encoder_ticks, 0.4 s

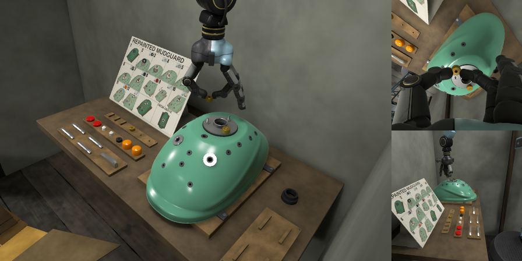R joints -10 53 -18 101 27 28 27, 734 -60 251, 3 -4 -100, 60 -80 5, 13, tips 0 -20 158, 30 96 176, 0 16 160, -30 95 177. Torso joints 763. Base. Camera 148 -490 626, 64 52 -57, 66 -74 7
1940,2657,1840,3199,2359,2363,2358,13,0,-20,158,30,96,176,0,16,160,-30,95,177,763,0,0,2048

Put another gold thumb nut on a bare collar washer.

2012,2671,1850,3160,2334,2377,2291,0,0,-15,156,30,96,176,0,8,156,-30,95,176,763,0,0,2048
